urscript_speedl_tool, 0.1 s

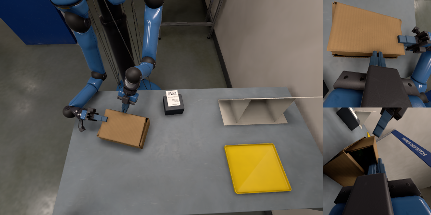R -304 783 328, 98 -3 -22, -10 -94 -31, 6. L -194 742 367, -32 86 -40, -93 -20 32, 4. Base. Camera 894, 1 89 46, 100 -2 0

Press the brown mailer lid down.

speedl(in_tool([0.000, 0.000, 0.000, 0.00, 0.00, 0.00]), a=5) # right
rq_move(200) # right
speedl(in_tool([0.112, -0.038, 0.058, 0.10, -0.02, -0.01]), a=5) # left
rq_move(236) # left
set_base([0.000, 0.000, 0.00])
